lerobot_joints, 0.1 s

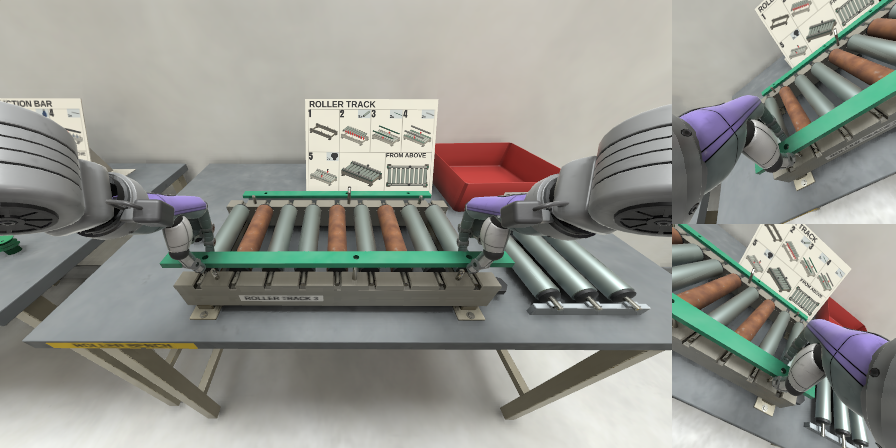R joints 119 71 -71 139 -114 86 -113, 448 -210 938, 0 0 -100, 100 0 0, 11, tips 15 29 124, 15 64 126, 7 45 63, -10 43 56. L joints 130 71 -82 139 67 -84 69, 447 209 940, 0 0 -100, -100 -1 0, 11, tips 15 -28 124, 15 -63 126, 7 -45 63, -10 -44 56. Torso joints 310. Base. Head 0 39. Camera 203 0 1202, 78 0 -63, 0 -100 0
{"right_j1.pos": 119.5, "right_j2.pos": 70.9, "right_j3.pos": -71.1, "right_j4.pos": 139.0, "right_j5.pos": -114.1, "right_j6.pos": 86.2, "right_j7.pos": -113.3, "right_grip.pos": 11, "right_thumb_x.pos": 15.5, "right_thumb_y.pos": 28.8, "right_thumb_z.pos": 124.2, "right_index_x.pos": 15.1, "right_index_y.pos": 63.7, "right_index_z.pos": 125.5, "right_middle_x.pos": 6.7, "right_middle_y.pos": 45.1, "right_middle_z.pos": 62.9, "right_ring_x.pos": -10.1, "right_ring_y.pos": 43.3, "right_ring_z.pos": 55.9, "left_j1.pos": 129.9, "left_j2.pos": 71.1, "left_j3.pos": -82.2, "left_j4.pos": 139.2, "left_j5.pos": 66.7, "left_j6.pos": -83.8, "left_j7.pos": 69.0, "left_grip.pos": 12, "left_thumb_x.pos": 15.0, "left_thumb_y.pos": -28.2, "left_thumb_z.pos": 124.0, "left_index_x.pos": 15.0, "left_index_y.pos": -63.5, "left_index_z.pos": 126.0, "left_middle_x.pos": 6.6, "left_middle_y.pos": -45.3, "left_middle_z.pos": 62.7, "left_ring_x.pos": -10.2, "left_ring_y.pos": -43.5, "left_ring_z.pos": 55.6, "t1.pos": 309.9, "forward.pos": 0.0, "left.pos": 0.0, "turn_left.pos": 0.0, "pan.pos": 0.0, "tilt.pos": 38.9}

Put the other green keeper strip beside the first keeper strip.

{"right_j1.pos": 121.6, "right_j2.pos": 70.8, "right_j3.pos": -72.5, "right_j4.pos": 138.8, "right_j5.pos": -113.2, "right_j6.pos": 86.2, "right_j7.pos": -113.3, "right_grip.pos": 0, "right_thumb_x.pos": 17.2, "right_thumb_y.pos": 46.6, "right_thumb_z.pos": 118.5, "right_index_x.pos": 18.0, "right_index_y.pos": 45.8, "right_index_z.pos": 119.6, "right_middle_x.pos": 6.7, "right_middle_y.pos": 45.1, "right_middle_z.pos": 62.8, "right_ring_x.pos": -10.1, "right_ring_y.pos": 43.4, "right_ring_z.pos": 55.8, "left_j1.pos": 130.3, "left_j2.pos": 70.9, "left_j3.pos": -81.7, "left_j4.pos": 138.9, "left_j5.pos": 67.6, "left_j6.pos": -84.2, "left_j7.pos": 68.6, "left_grip.pos": 0, "left_thumb_x.pos": 16.3, "left_thumb_y.pos": -45.4, "left_thumb_z.pos": 118.8, "left_index_x.pos": 18.0, "left_index_y.pos": -43.9, "left_index_z.pos": 119.8, "left_middle_x.pos": 6.5, "left_middle_y.pos": -45.4, "left_middle_z.pos": 62.8, "left_ring_x.pos": -10.2, "left_ring_y.pos": -43.6, "left_ring_z.pos": 55.6, "t1.pos": 311.6, "forward.pos": 0.0, "left.pos": 0.0, "turn_left.pos": 0.0, "pan.pos": 0.0, "tilt.pos": 38.9}
